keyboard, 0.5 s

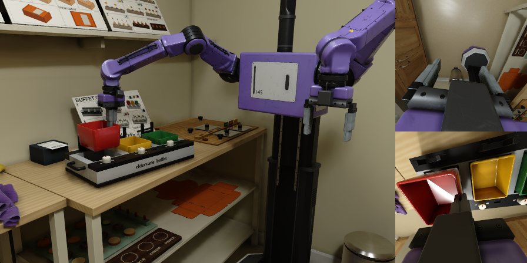R -341 282 1263, -5 100 -3, 69 5 72, 5. L 343 203 830, 0 100 0, -74 0 67, 94. Base. Camera 472, 0 24 97, 100 -1 0

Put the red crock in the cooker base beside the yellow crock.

R> f13 s1 x5
